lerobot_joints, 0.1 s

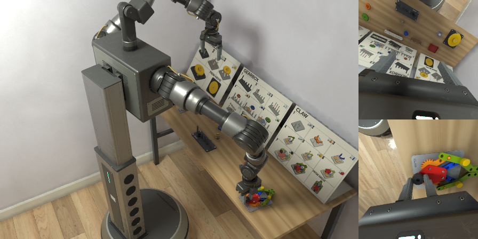R joints 56 83 -119 99 -28 -12 -159, 226 -587 44, 0 0 -100, 98 -19 0, 29. L joints 132 -10 -133 83 -42 46 -172, 538 -13 461, 0 0 -100, 0 100 0, 110. Torso joints 864. Base. Camera -715 -1220 1449, 50 59 -64, 75 -66 -2
{"right_j1.pos": 56.2, "right_j2.pos": 82.9, "right_j3.pos": -119.0, "right_j4.pos": 98.9, "right_j5.pos": -27.9, "right_j6.pos": -12.1, "right_j7.pos": -158.8, "right_grip.pos": 26, "left_j1.pos": 131.8, "left_j2.pos": -10.4, "left_j3.pos": -132.8, "left_j4.pos": 82.9, "left_j5.pos": -42.4, "left_j6.pos": 46.3, "left_j7.pos": -172.4, "left_grip.pos": 100, "t1.pos": 863.9, "forward.pos": 0.0, "left.pos": 0.0, "turn_left.pos": 0.0}

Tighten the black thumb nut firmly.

{"right_j1.pos": 55.7, "right_j2.pos": 82.5, "right_j3.pos": -118.8, "right_j4.pos": 98.6, "right_j5.pos": -27.6, "right_j6.pos": -12.1, "right_j7.pos": -155.5, "right_grip.pos": 0, "left_j1.pos": 131.7, "left_j2.pos": -10.5, "left_j3.pos": -132.8, "left_j4.pos": 82.8, "left_j5.pos": -42.4, "left_j6.pos": 46.4, "left_j7.pos": -172.4, "left_grip.pos": 100, "t1.pos": 863.9, "forward.pos": 0.0, "left.pos": 0.0, "turn_left.pos": 0.0}
